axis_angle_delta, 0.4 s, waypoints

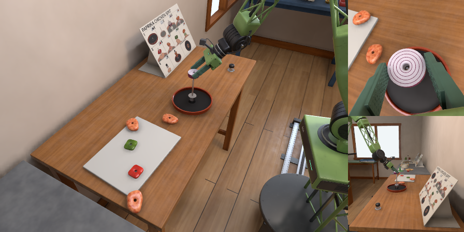R 720 -126 179, 69 17 -71, 26 -97 1, 55. Base. Camera 598 825 815, 16 -71 -69, -98 -21 -1

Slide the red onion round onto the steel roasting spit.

position: -0.1 0.0 -6.3; rotation: -0.93 0.29 -0.24 0.1; gripper: 5.0
base: 0.0 0.0 0.0
